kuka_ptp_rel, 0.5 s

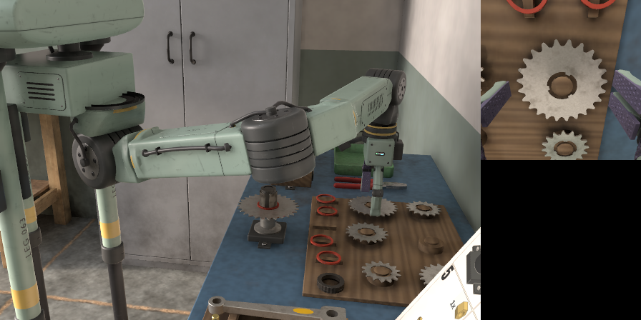R joints 20 103 -85 95 -77 93 -113, 691 250 27, 0 0 -100, -15 99 0, 110. Torso joints 572. Base. Camera 733 -738 459, -31 89 -34, 95 32 0

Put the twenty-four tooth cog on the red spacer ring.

PTP_REL {A1 0.08, A2 -0.29, A3 -0.27, A4 0.30, A5 -0.30, A6 -0.30, A7 0.14}
